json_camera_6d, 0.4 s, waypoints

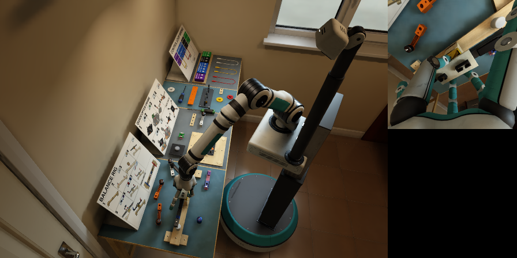R -52 311 1349, -10 63 77, 97 22 -5, 38, tips 0 -21 151, 117 -38 125, 17 26 148, -16 25 148, -112 -36 129. Base. Camera 1378, 1 -65 -76
{"arm": {"position": [-0.052, 0.311, 1.349], "rotation": [0.200, -0.746, 0.635, 0.974, 0.220, -0.048], "gripper": 0.038, "thumb": [0.000, -0.021, 0.151], "index": [0.117, -0.038, 0.125], "middle": [0.017, 0.026, 0.148], "ring": [-0.016, 0.025, 0.148], "little": [-0.112, -0.036, 0.129]}, "base": [0.000, 0.000, 0.000]}

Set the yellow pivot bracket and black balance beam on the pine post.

{"arm": {"position": [-0.051, 0.313, 1.352], "rotation": [0.199, -0.746, 0.636, 0.975, 0.218, -0.050], "gripper": 0.024, "thumb": [0.000, -0.001, 0.142], "index": [0.117, -0.038, 0.125], "middle": [0.011, 0.012, 0.143], "ring": [-0.010, 0.013, 0.143], "little": [-0.112, -0.036, 0.129]}, "base": [0.000, 0.000, 0.000]}
